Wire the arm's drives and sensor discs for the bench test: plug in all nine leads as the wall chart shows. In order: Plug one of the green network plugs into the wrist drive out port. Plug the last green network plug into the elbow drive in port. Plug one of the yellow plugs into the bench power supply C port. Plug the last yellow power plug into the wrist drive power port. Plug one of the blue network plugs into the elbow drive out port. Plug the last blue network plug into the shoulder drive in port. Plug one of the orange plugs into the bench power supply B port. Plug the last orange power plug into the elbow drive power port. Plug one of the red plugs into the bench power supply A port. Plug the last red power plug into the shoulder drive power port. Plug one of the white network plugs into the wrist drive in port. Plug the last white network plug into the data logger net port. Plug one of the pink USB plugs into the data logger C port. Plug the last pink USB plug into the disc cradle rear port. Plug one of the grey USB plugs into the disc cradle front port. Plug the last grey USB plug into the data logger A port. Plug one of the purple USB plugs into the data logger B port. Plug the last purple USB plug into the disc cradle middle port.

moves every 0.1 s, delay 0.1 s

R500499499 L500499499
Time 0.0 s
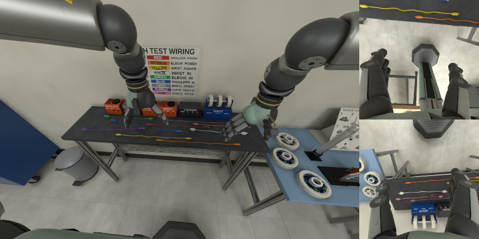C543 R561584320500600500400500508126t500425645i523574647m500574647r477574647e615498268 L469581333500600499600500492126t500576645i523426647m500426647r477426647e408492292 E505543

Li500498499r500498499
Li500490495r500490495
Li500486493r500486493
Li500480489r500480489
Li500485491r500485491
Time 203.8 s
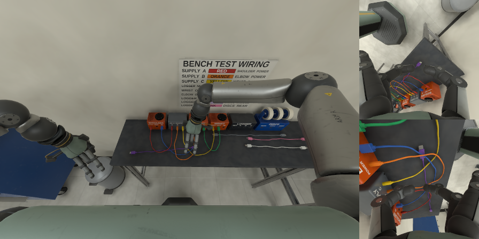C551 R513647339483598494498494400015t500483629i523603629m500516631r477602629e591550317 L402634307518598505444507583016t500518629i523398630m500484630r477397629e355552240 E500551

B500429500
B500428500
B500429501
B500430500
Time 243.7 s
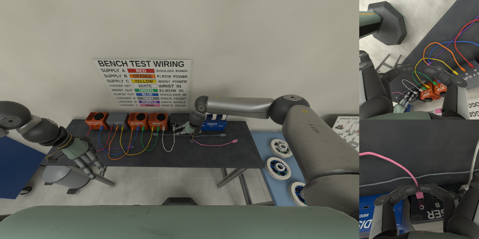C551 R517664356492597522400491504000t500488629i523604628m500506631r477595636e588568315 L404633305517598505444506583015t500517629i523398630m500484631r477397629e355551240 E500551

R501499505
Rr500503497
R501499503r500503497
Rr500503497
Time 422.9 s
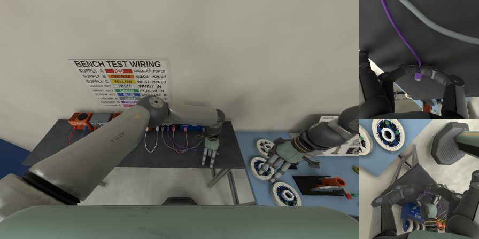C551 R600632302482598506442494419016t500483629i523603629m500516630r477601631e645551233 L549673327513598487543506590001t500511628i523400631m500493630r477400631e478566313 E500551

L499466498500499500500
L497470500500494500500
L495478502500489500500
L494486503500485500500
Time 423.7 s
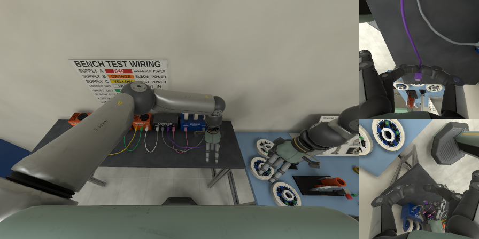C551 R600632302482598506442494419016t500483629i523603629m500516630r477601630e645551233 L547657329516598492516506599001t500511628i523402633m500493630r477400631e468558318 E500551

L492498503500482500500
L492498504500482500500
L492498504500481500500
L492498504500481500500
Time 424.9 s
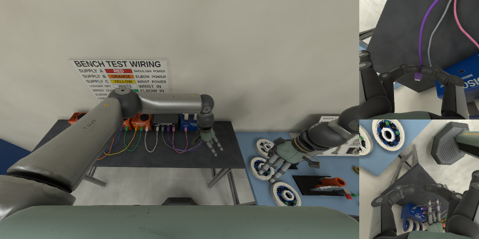C551 R600632302482598506442494419016t500483629i523603629m500516630r477601631e645551233 L538656336517598506435506576001t500511628i523402633m500493630r477400631e456565320 E500551

L491502505501482500500e500501500
L491503506500481500500
L490503507500481500500
L490504507500481500500
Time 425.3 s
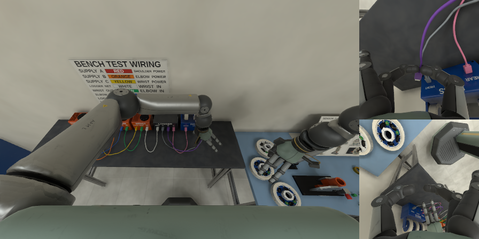C551 R600632302482598506442494419016t500483629i523603629m500516630r477601630e645551233 L534657339514598511417506555001t500511628i523402633m500493630r477400631e454566320 E500551

L490505507500482500500
L489505508500482500500
L490505508500481500500
L490508509500482499500
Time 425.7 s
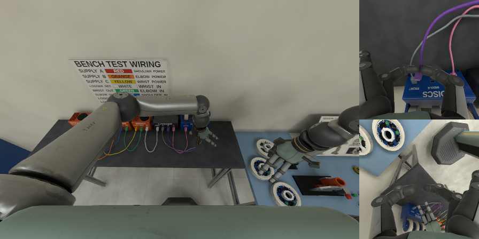C551 R600632302482598506442494419016t500483629i523603629m500516630r477601631e645551233 L530659343510598514405506530001t500511628i523402633m500493630r477400631e453569320 E500551

L491511510501484499500
L493510509501488500500
L496507505500493500500
L498504503500496500500
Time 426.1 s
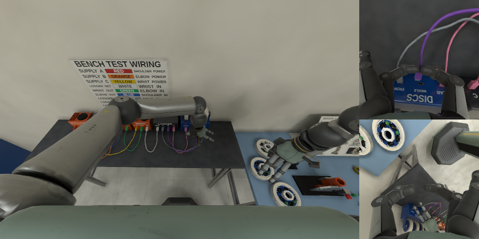C551 R601632302482598506442494419016t500483629i523603629m500516630r477601631e646551233 L527664347507598517400506506001t500511628i523402633m500493630r477400631e453572319 E500551

L499501501
L499500500501499499500
hold
hold
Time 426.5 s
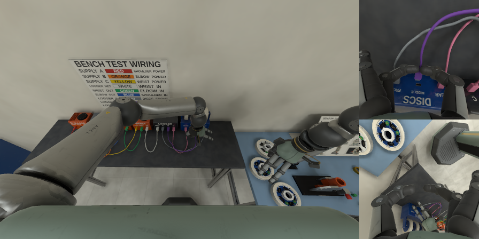C551 R600632302482598506442494419016t500483629i523603629m500516630r477601630e645551233 L526665349507598517400507502001t500511628i523402633m500493630r477400631e453573319 E500551

hold
hold
hold
L498499504499499500500
L497499509498498500500
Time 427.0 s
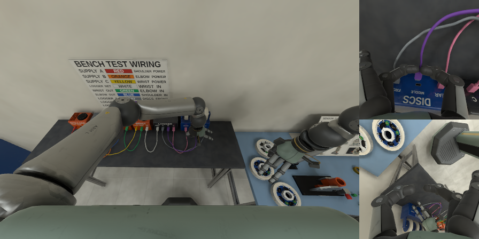C551 R600632302482598506442494419016t500483629i523603629m500516630r477601630e645551233 L526665349507598517400507502001t500511628i523402633m500493630r477400631e453573319 E500551

L498499512498498500500
L499499512498499500500
L499499510
L499498507
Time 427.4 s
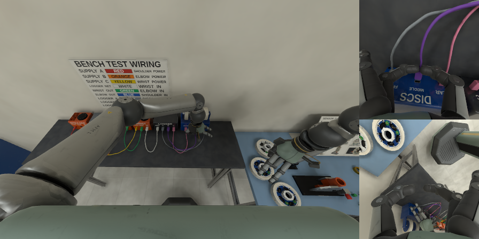C551 R601632302482598506442494419016t500483629i523603629m500516630r477601631e645551233 L526665354507599514400507499001t500511628i523402633m500493630r477400631e456573319 E500551

L499498505
L498498505
L498499504
Li500502502
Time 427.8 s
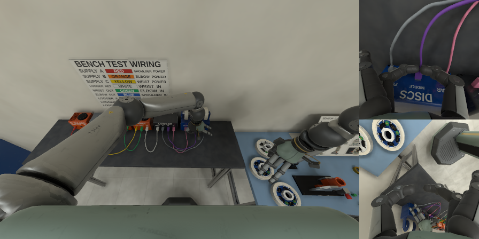C551 R600632302482598506442494419016t500483629i523603629m500516630r477601631e645551233 L526665356507599514400507499001t500511628i523402633m500493630r477400631e457572319 E500551

L499499503
hold
Li500498499
L498499505502500500500i500497497
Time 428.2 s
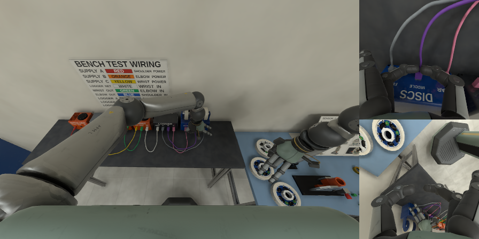C551 R601632302482598506442494419016t500483629i523603629m500516630r477601631e645551233 L526665357507599514400507499001t500511628i523403634m500493630r477400631e457572319 E500551

L497499507503499500500
L498498508499498500500
L498496509495497500500
L497497509497501500500
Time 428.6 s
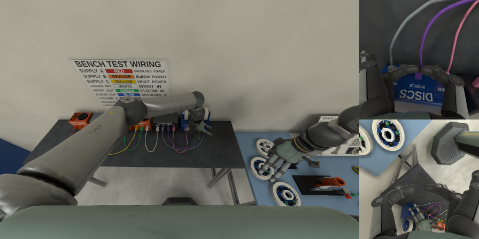C551 R601632302482598506442494419016t500483629i523603629m500516630r477601630e646551234 L526665358506599513400507498001t500511628i523404635m500493630r477400631e458572319 E500551

L496499506501505500500
L496499506503502499500
L497499506503497499500i500495496
hold
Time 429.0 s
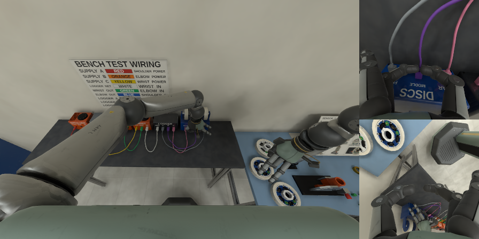C551 R600632302482598506442494419016t500483629i523603629m500516630r477601630e645551234 L526665359508599513400507501001t500511628i523404635m500492630r477400631e458572319 E500551

R499499500
hold
hold
L497498503
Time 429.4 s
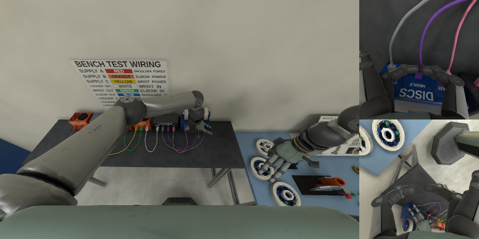C551 R600632302482598506442494419016t500483629i523603629m500516630r477601631e645551234 L526665359507599514400507500001t500511628i523400631m500492630r477400631e458572319 E500551

L498499501
L498499498
L498499496
hold
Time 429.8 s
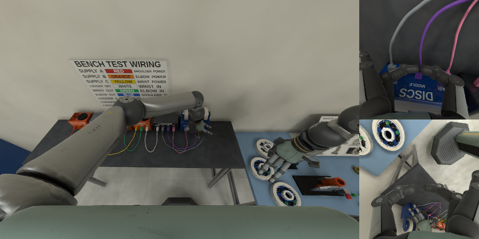C551 R600632302482598506442494419016t500483629i523603629m500516630r477601630e645551233 L526665357507599514400508499001t500511628i523399631m500492630r477400631e457572318 E500551

hold
hold
Lt500504501i500498498m500494500
Lt500508501m500490500
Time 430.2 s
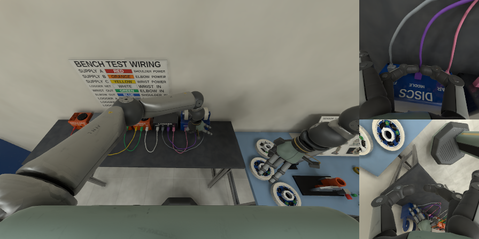C551 R600632302482598506442494419016t500483629i523603629m500516630r477601630e645551232 L526665357507599514400507499001t500511628i523399631m500492630r477400631e456572318 E500551

Lm500489501
Lt500505501i500497498m500495501
Lt500501500
Li500498498m500501500
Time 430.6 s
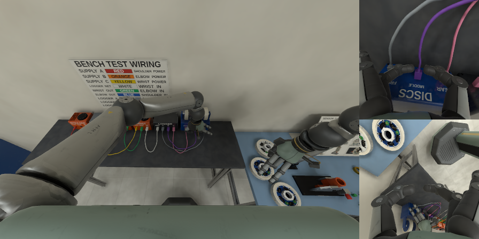C551 R600632302482598506442494419016t500483629i523603629m500516630r477601631e645551233 L526665357507599514400507499017t500518629i523399630m500483631r477400631e457572319 E500551

L499495498501500501500
L499488498m500501500
L495480492502502500500e492488505
L487475483502506500500e479480508
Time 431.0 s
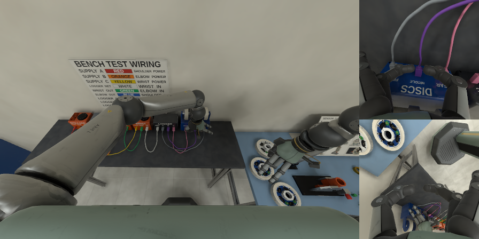C551 R600632302482598506442494419016t500483629i523603629m500516630r477601631e645551232 L526662356506599515400507500015t500517629i523397629m500484631r477400631e456571319 E500551

L477474474502510501500e470471509
L469476468501512501500e463469507
L463481468499513500500e458469504
L457485472499513500500e455474501
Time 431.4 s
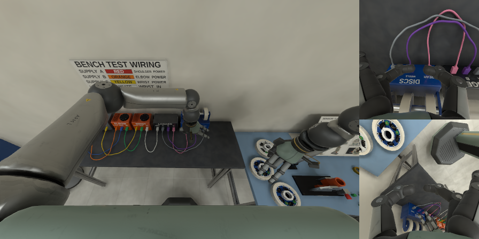C551 R600633302482598506442494419016t500483629i523603629m500516630r477601630e645552233 L515652345508598517401506515015t500517629i523397629m500484631r477400631e443561322 E500551

Re500503503 L453489476499512500500e452484496
L451491480499510500500e448490492
Re500496503 L449491483499510500500
L448494482499510501500
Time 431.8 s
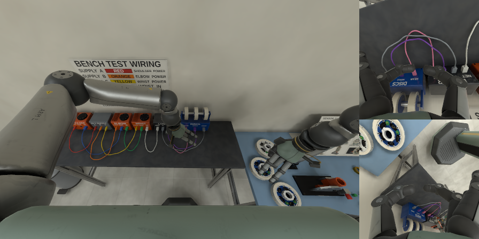C551 R601632302482598506442494419016t500483629i523603629m500516630r477601631e646551233 L495646336511598515405506532015t500517629i523397629m500484631r477400631e421551321 E500551

L450491483500510500500
L449493482499510500500
L449492483499510501500
L449493483500510501500
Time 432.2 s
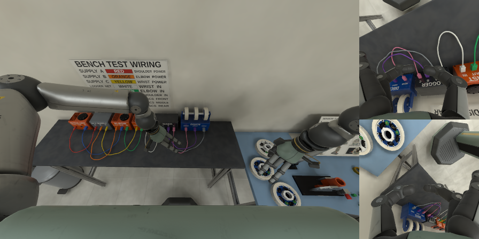C551 R601632302482598506442494419016t500483629i523603629m500516630r477601631e646552233 L474644328514598513411506546015t500517629i523397629m500484631r477400631e398549312 E500551

L450492483500510500500
L449492482500510500500
L448493482499510500500
L449493482499510501500e462496451
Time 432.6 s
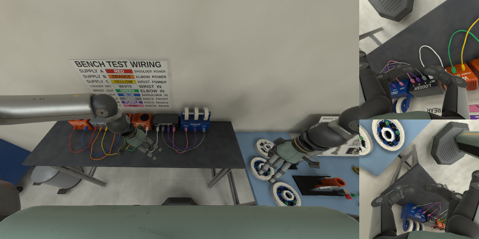C551 R601632302482598506442494419016t500483629i523603629m500516630r477601630e646552233 L452640321515598511420506559015t500517629i523397629m500484631r477400631e377547295 E500551

L449492482500510501500e467497448
L451492483500510500500e472502446
L449493483500510500500e476504443
L449492483500511501500
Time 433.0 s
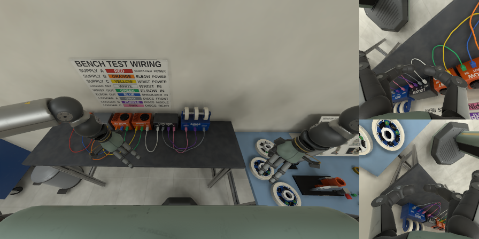C551 R601632302482598506442494419016t500483629i523603629m500516630r477601631e646552233 L430637314517598508429506571015t500517629i523397629m500484631r477400631e362547272 E500551

L451493482500510501500
L453493483499509500500
L460494486499508500500
L472495490500506501500
